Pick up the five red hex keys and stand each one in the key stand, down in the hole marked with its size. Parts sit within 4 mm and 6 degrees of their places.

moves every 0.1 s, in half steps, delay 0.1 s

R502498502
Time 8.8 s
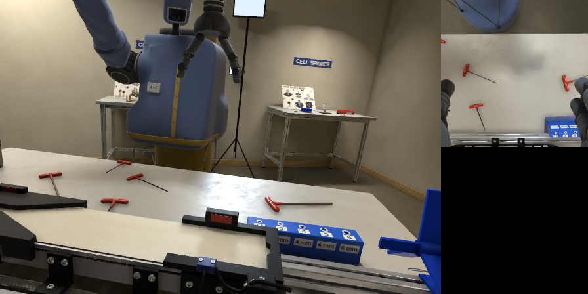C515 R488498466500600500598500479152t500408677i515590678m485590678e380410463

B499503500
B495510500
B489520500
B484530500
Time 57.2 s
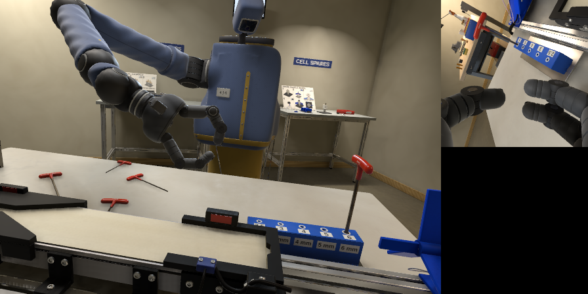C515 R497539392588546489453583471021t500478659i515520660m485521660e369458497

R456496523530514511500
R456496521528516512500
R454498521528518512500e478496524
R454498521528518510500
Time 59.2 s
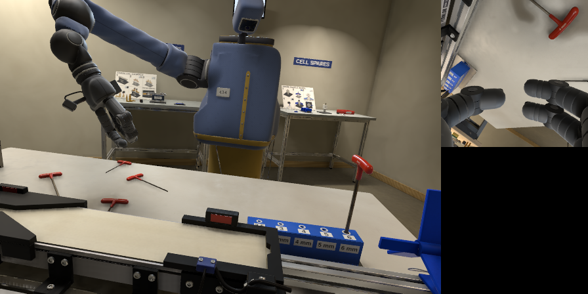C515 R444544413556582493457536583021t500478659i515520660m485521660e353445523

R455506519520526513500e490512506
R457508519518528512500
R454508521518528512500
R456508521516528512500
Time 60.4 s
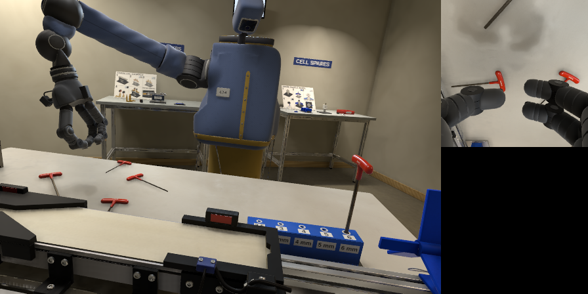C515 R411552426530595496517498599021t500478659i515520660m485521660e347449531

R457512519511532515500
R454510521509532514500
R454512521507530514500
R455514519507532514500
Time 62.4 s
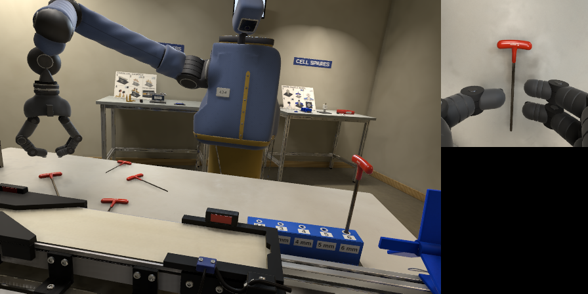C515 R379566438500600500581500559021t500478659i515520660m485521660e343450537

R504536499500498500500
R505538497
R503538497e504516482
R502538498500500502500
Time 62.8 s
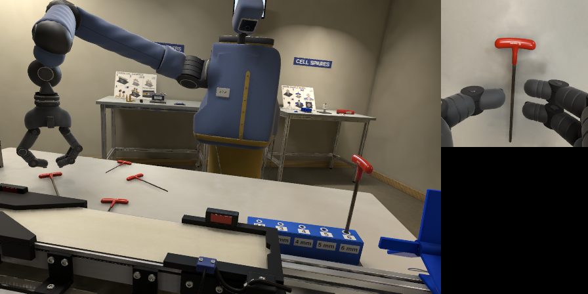C515 R379574438500600500580499560021t500478659i515520660m485521660e343454535

R502536500
R502532500500498500500
R502526502
R504516501
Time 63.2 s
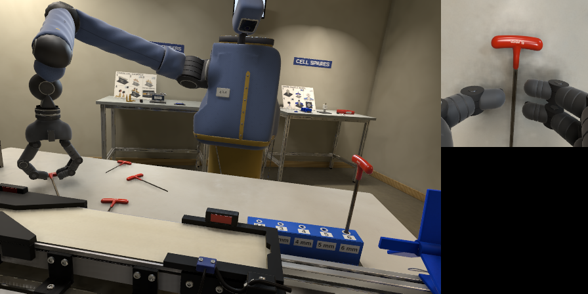C515 R379583437500600501580500560021t500478659i515520660m485521660e343457532

R504508501
hold
hold
hold
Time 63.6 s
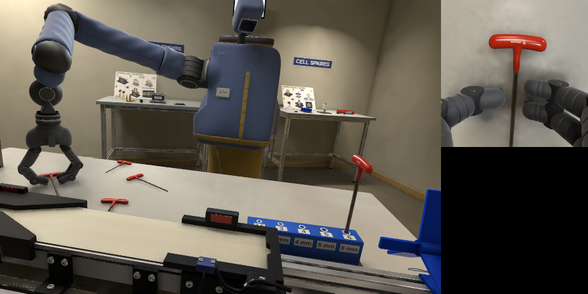C515 R379585437500600501580500561021t500478659i515520660m485521660e343458531

R503498503
R503500503498500500500e494520501
R503502503e489528506
R503502503e491526502
Re496516499
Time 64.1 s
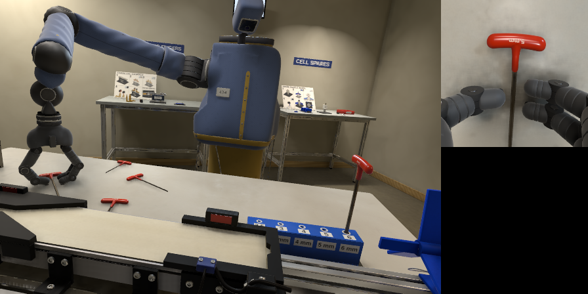C515 R380586437500600500580500561021t500478659i515520660m485521660e342461532

hold
hold
Rt500506500i500495500m500495500
hold
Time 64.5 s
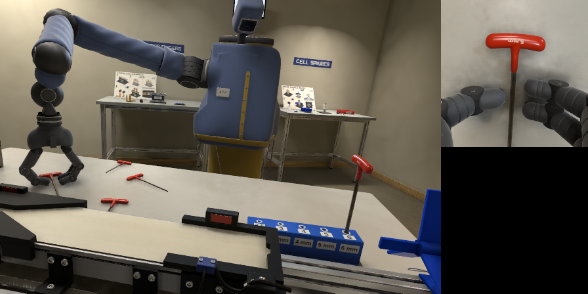C515 R380586437500600500580500561020t500478659i515520660m485521660e341462532

Ri500495500m500495500
Rt500504500i500495500m500495500
Ri500495500m500495500
Rt500503500i500495500m500495500
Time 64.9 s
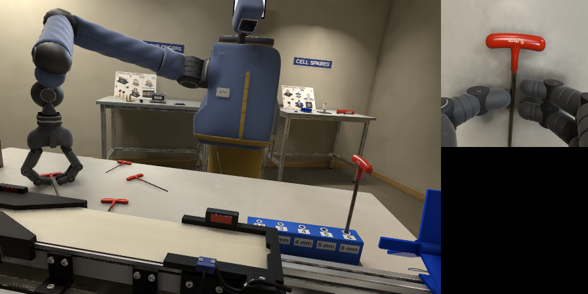C515 R380586437500600500580500561008t500484659i515514660m485515660e341462532

Rt500504500i500495500m500495500
Rt500504500i500495500m500495500
Rt500504500m500496500
Rt500500499i500499499m500499499
Rt500502498i500498498m500499498
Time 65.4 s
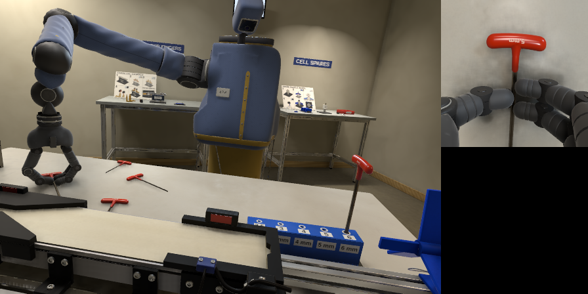C515 R380586437500600500580500561000t500488659i515509661m485509661e341462532

hold
Rt500504498i500497499m500497499
Ri500497499
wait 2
R502492502
R500488502
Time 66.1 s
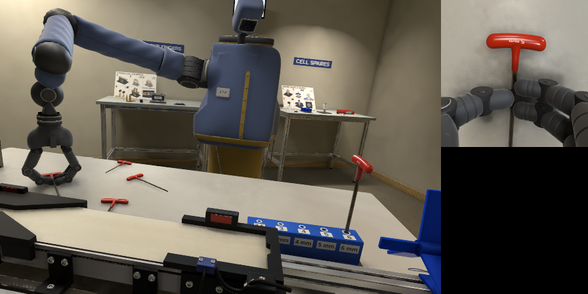C515 R380586437500600500580500561000t500488658i515509660m485509660e341462532

R502484500
R504480501
R504478501t500503498i500496498m500497498
R502478500
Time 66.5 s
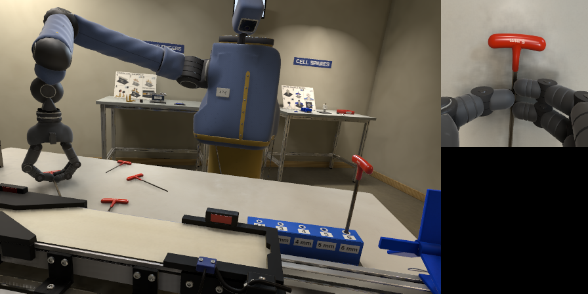C515 R380583437500600500580500561000t500488658i515508660m485508660e341461533

R502478502t500504498m500496498
R502480502
R502486500
hold
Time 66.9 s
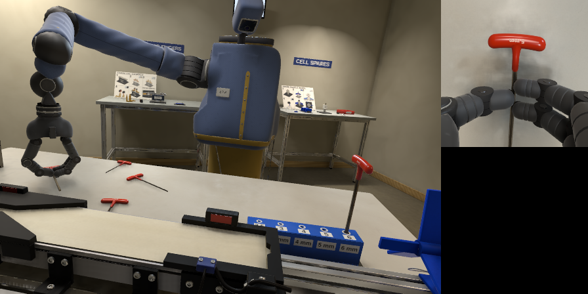C515 R380580437500600500580500561000t500488658i515508660m485508660e341460534

hold
hold
R513490499498504498500
R526482493499508496500
R538472488500514492500
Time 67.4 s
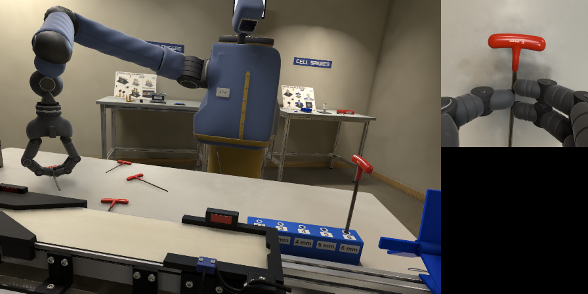C515 R381579437501600499580499560000t500488658i515508660m485508660e341460534

R549464482501518488500
R562458479500524484500e506496489
R571452475500526482500
R575448474502528480500
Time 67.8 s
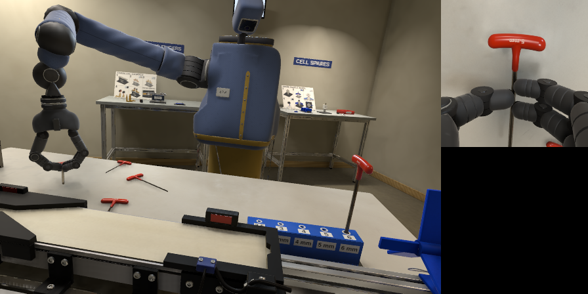C515 R391572433510600499587492548000t500488658i515508660m485508660e343459532

R575450474503528478500
R575452474505528479500
R577452474505528479500e508506483
R578452472507528479500e508508481
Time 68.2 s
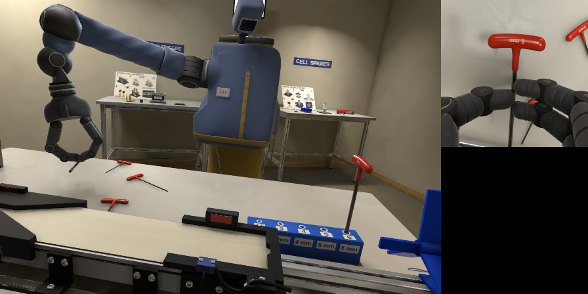C515 R408562427524597497593478528000t500488658i515508660m485508660e344459528

R576454472507528477500e508510481
R575458474507528477500
R573458475509526477500
R573458475509526477500
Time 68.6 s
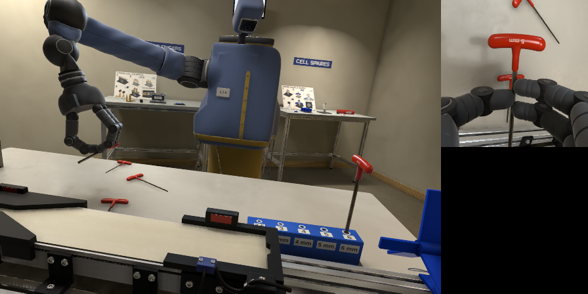C515 R425552421538592496592463506000t500488658i515508660m485508660e347460524

R573460475511526478500
R573466475511524478500
R577468474511524476500e507528479
R574470471513524476500
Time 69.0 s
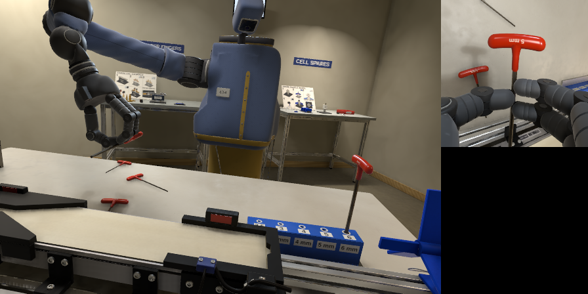C515 R441544415551586495585449485000t500488658i515508660m485508660e348465519

R574470471515524477500
R574472471515524477500
R575474474515522477500
R577476474515522477500e512540474
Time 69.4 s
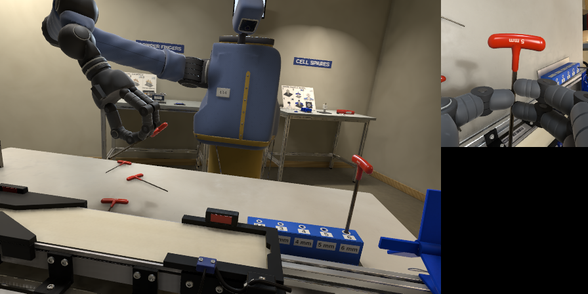C515 R457538408563577494571439464000t500488658i515508660m485508660e351471513

R578478472515522477500
R578482472517520477500
R579486475519520478500
R578488472520518476500
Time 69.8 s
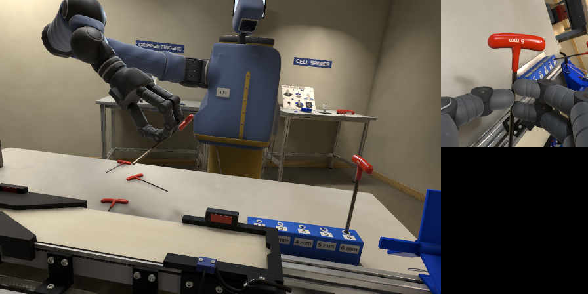C515 R474533402574567492553435446000t500488658i515508660m485508660e355479506

R576488472520518476500e519556469
R574492471520518476500
R577492474520518476500
R577496474522516476500
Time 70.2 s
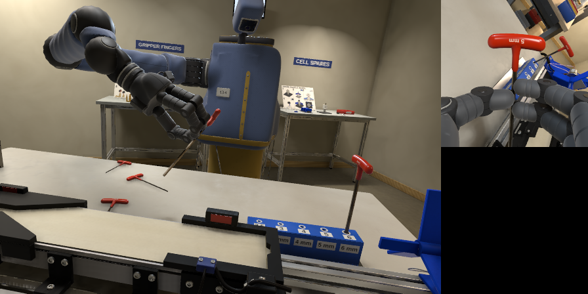C515 R491531395583555492534438430000t500488658i515508660m485508660e360490499

R575498474522514476500
R576500472522514476500e535568471
R578500472524514477500e539566470
R578500472524512477500e543568471
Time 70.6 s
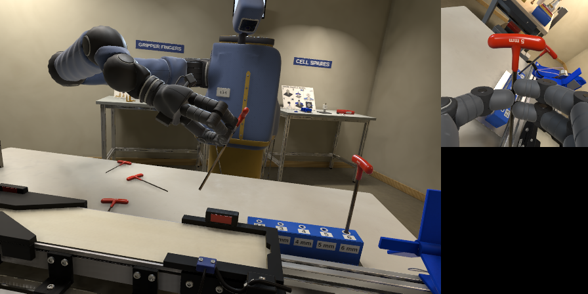C515 R507530389590542491516447417000t500488658i515508660m485508660e368504491

R579504475524510477500
R575506474524510477500
R576506472524510477500
R578508472526508475500
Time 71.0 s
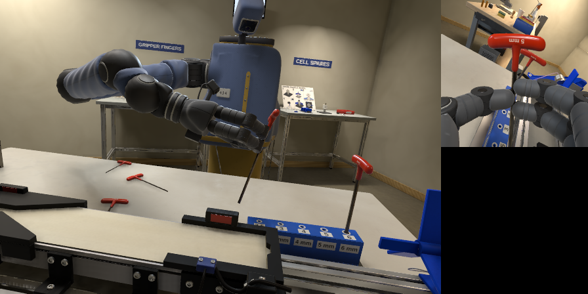C515 R524531382596528490502462408000t500488658i515508660m485508660e379518484

R579508475526508475500e562572477
R579510475526506477500
R577508474524506477500
R568510478521504480500
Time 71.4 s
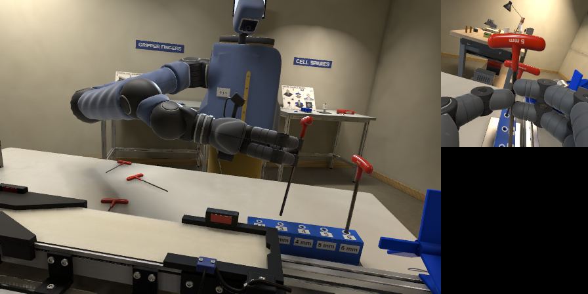C515 R541533376599513490492482402000t500488658i515508660m485508660e393532478

R557510484518502483500
R541502489513502487500
R530500494510502492500
R515498497505502495500
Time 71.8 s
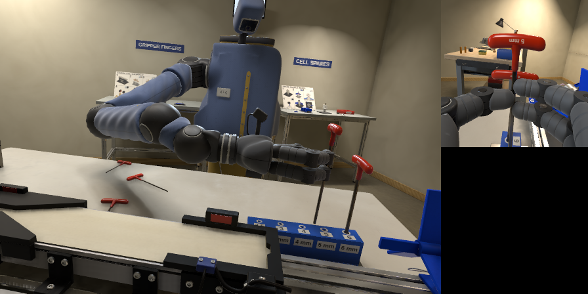C515 R553535372599502490490498401000t500488658i515508660m485508660e405543476

Ri500495497
hold
hold
hold
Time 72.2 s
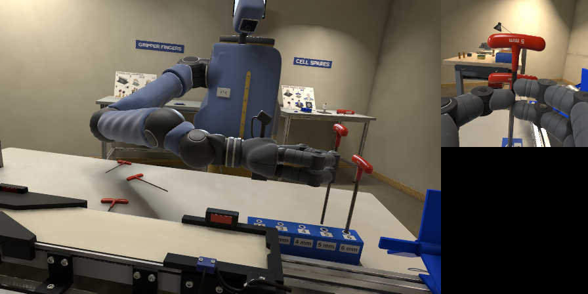C515 R555535371599499489489500401000t500488658i515508660m485508660e407545476

R503498503
hold
R503498503
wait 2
R503500503
R506502501
R508504502
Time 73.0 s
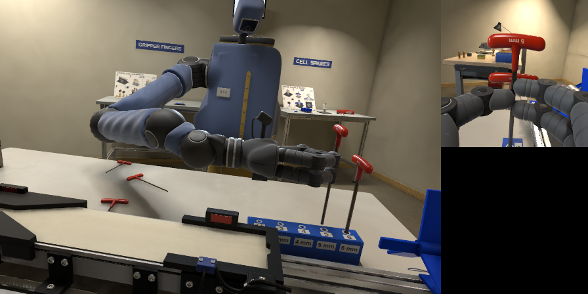C515 R555535371599499489489500401000t500488658i515508660m485508660e407546476

R508506502
R508506502
R506504501
hold
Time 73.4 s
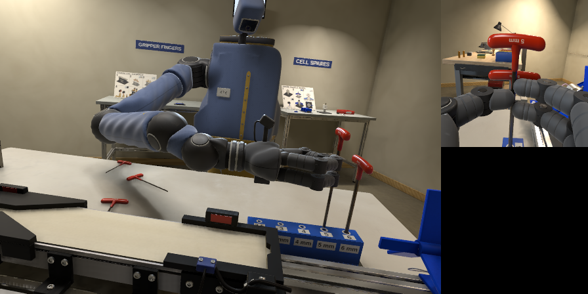C515 R556536371599499489489500401000t500488658i515508660m485508660e408546475

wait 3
R504498501
R504500501
R502502500
R502502500
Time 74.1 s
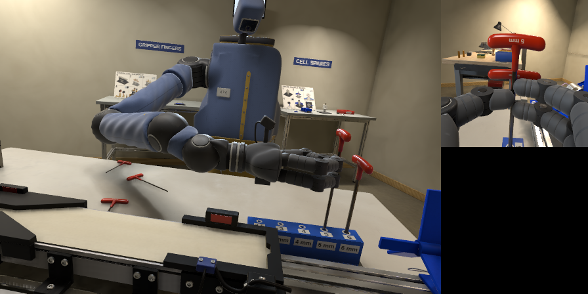C515 R557537371599499489489500401000t500488658i515508660m485508660e409547475

R502504502
R502504502
R500504502
R502504500e498494498
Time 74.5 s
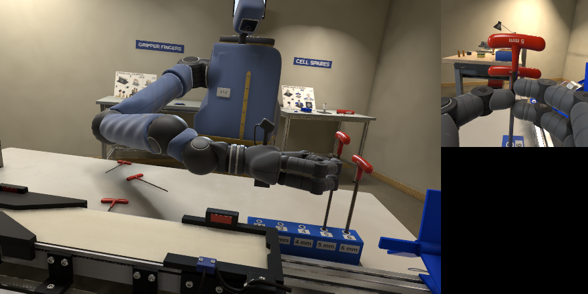C515 R556538371599499489489500401000t500488658i515508660m485508660e409547476

Re498492498
hold
R502498502
hold
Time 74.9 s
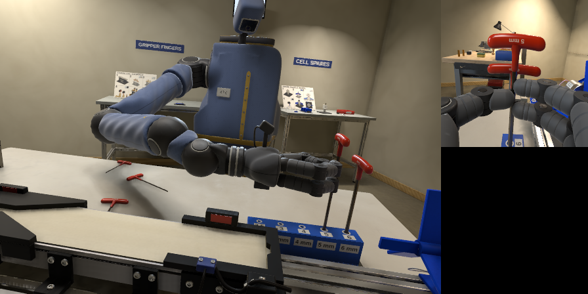C515 R556539371599499489489500401000t500488658i515508660m485508660e408546475

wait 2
R503500503
R503504503
R502508500
R502510500
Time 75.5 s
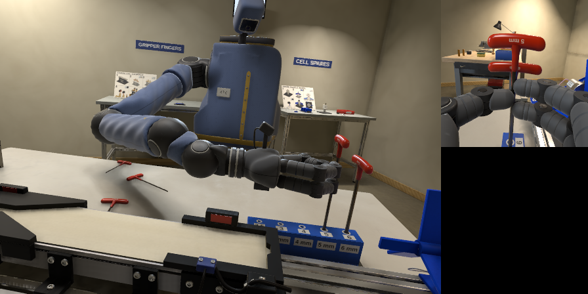C515 R556540371599499489489500401000t500488658i515508660m485508660e408547476

R502512502
R502514502
R502514500
R504514501
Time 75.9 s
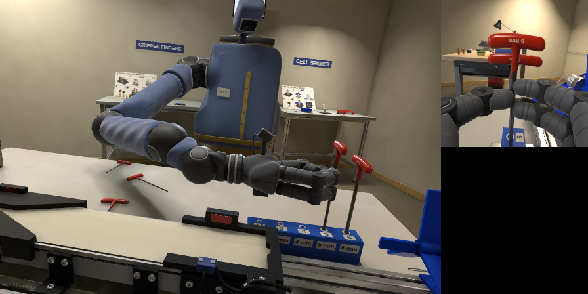C515 R556543371599499489489500401000t500488658i515508660m485508660e409548476

R503514503500500502500
R503514503
R502512500
R502512500
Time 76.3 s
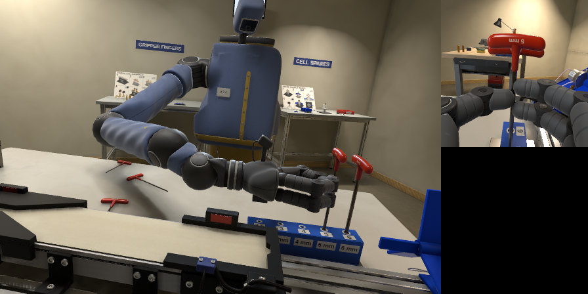C515 R556547371599500489489500401000t500488658i515508660m485508660e409549476

R502512502
R502512502
R502508502
R502506500
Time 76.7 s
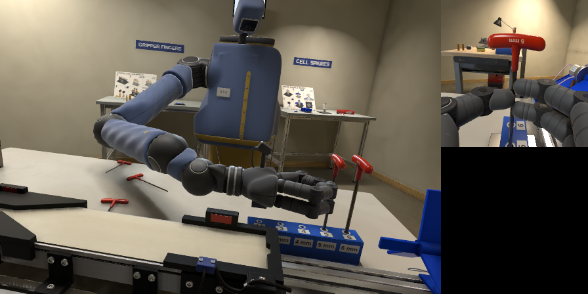C515 R556550371599500489489500401000t500488658i515508660m485508660e409551477

hold
hold
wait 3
R500496502
hold
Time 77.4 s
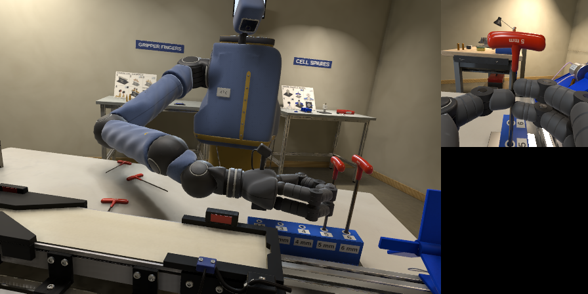C515 R556551371599500489489500401000t500488658i515508660m485508660e410551477

hold
hold
Rt500502499i500497498m500498499
Rt500500501i500499500m500499500
Rt500498500i500502500m500502500
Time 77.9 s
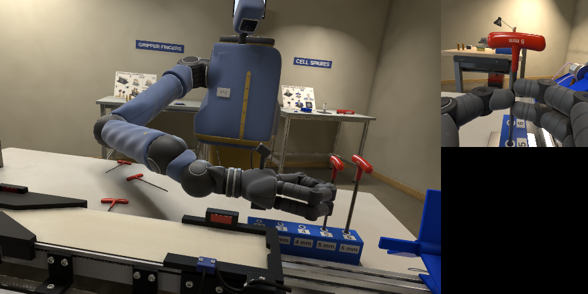C515 R556551371599500489489500401000t500488659i515508660m485508660e409551477

Rt500497500i500503500m500503500
Rt500495500i500505500m500505500
Rt500491500i500510500m500510500
Rt500494500i500509500m500509500
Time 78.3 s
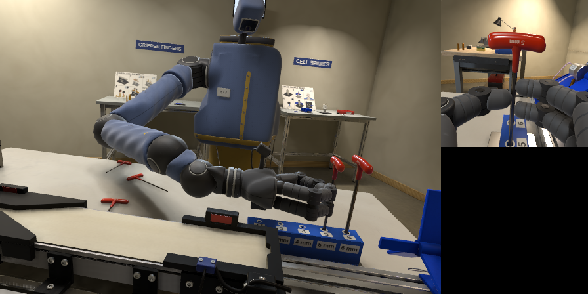C515 R556551371599500489489500401005t500484659i515511660m485511660e409551477

hold
Rt500499500
hold
hold
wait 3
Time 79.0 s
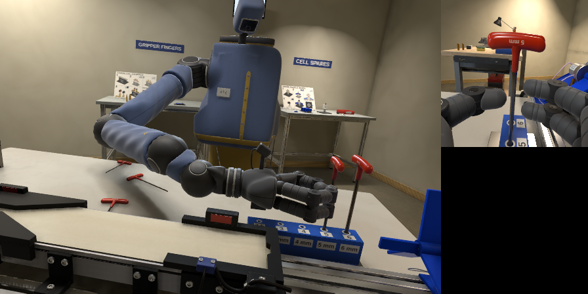C515 R556551371599500489489500401018t500479659i515519660m485519660e409551477

R496496501
R483490502
R469484503
R460478505
R455476509
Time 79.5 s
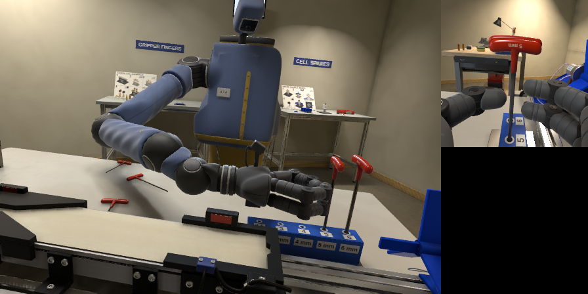C515 R552549371599500489489500401018t500479659i515519660m485519660e407551478

R453478508e465486511
R458480505e469486510
R464482504e478490507
R479486503e487492505
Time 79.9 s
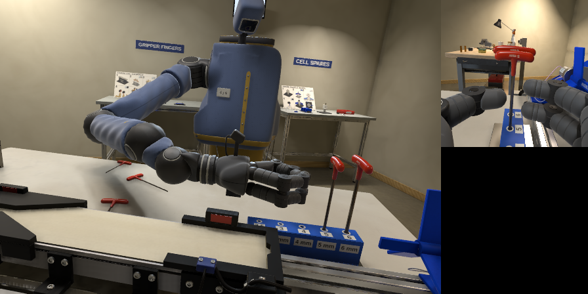C515 R542545372599500488488500401018t500479659i515519660m485519660e399548481

R491492502
hold
hold
hold
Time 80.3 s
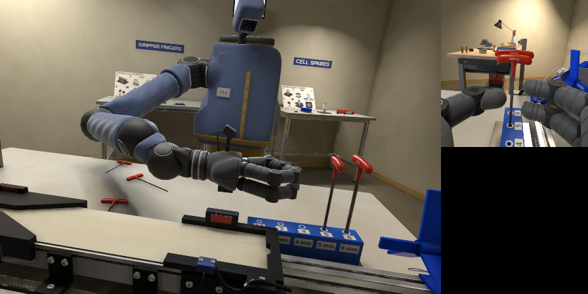C515 R539543373599500489489500401018t500479659i515519660m485519660e397547482

R495496503497500503500
R486494507494500507500
R477490509489500512500
R471490510486498517500
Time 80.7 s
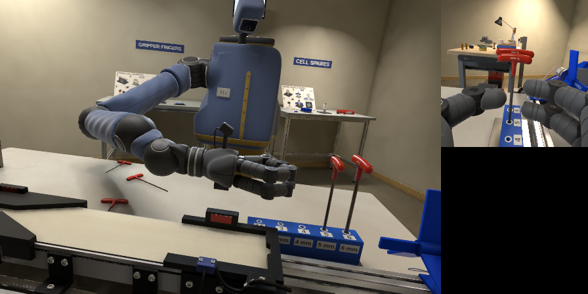C515 R536543373599503489489497401018t500479659i515519660m485519660e395545482

R461490512481496522500
R454488514478496524500
R451488516478496526500
R451490518477494528500
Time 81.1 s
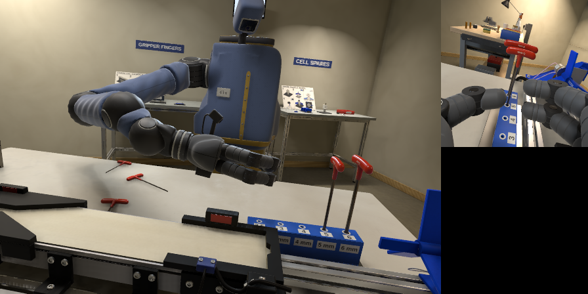C515 R527541376598517489492481402018t500479659i515519660m485519660e386534483

R449490515477492528500e464416504
R451490516480492526500e469418503
R449490515480492526500e470418506
R451492516479490528500e478422507
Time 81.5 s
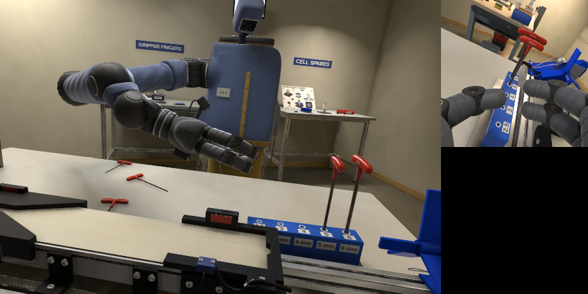C515 R515540379593534489502464407018t500479659i515519660m485519660e377518485

R451492516479488528500e483422502
R452496514479488528500
R450500512480486526500
R452500514482486527500
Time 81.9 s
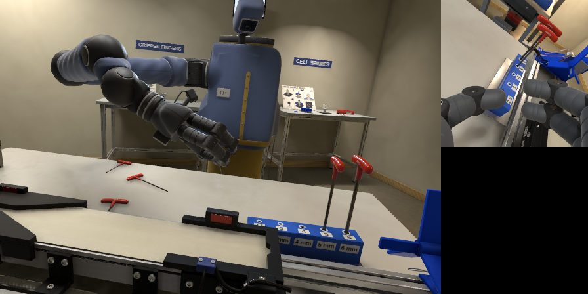C515 R504540382586550490518451414018t500479659i515519660m485519660e372501488

R452500514484486527500
R451500516484484527500
R451502516484482527500e501430504
R451504518484482527500e503428507
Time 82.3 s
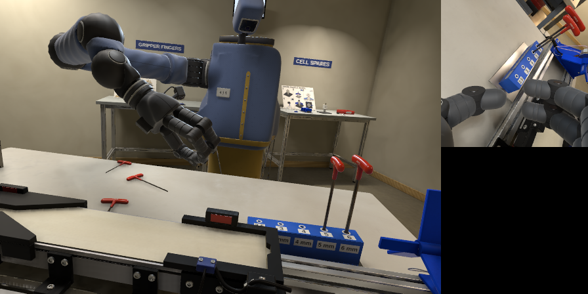C515 R492542385577564491537446424018t500479659i515519660m485519660e370488490

R451506516484482527500
R452510514486482528500
R452512514488480528500
R452512514488480526500
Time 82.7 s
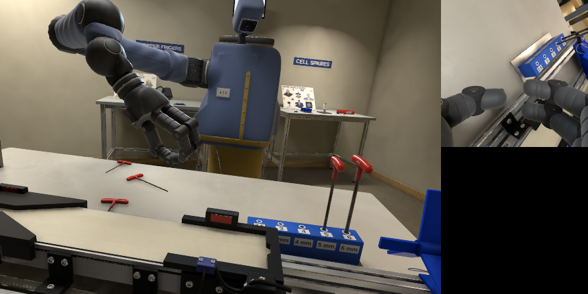C515 R481544388564576493557446437018t500479659i515519660m485519660e370474492

R452514514488480526500
R451516516488478526500
R453518516490478526500e519452498
R454518514492478527500
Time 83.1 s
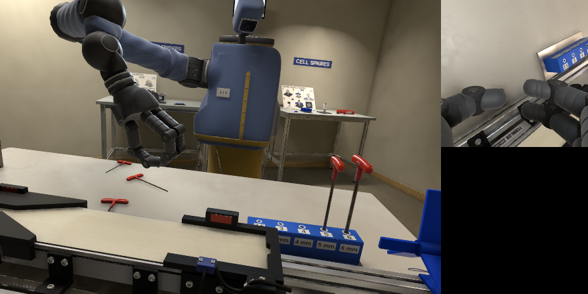C515 R469549391550586494575453453018t500479659i515519660m485519660e371465493

R454520514492476527500
R454524514492476527500
R452524514494476525500
R452522514496476526500
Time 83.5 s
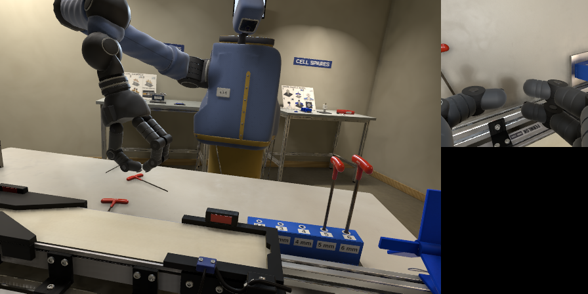C515 R458554394534594496589466470018t500479659i515519660m485519660e374455493

R450522512496476526500e526468492
R450526512496476526500e526470492
R450526514496476526500
R453528516499476524500
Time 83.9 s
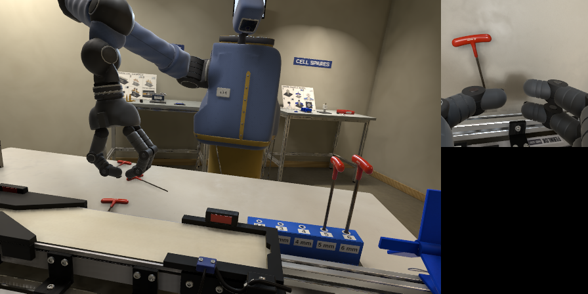C515 R446560397517598498598483488018t500479659i515519660m485519660e379449493

R462524514502478521500
R469520512502482519500
R479514510501488515500
R486510507500490510500
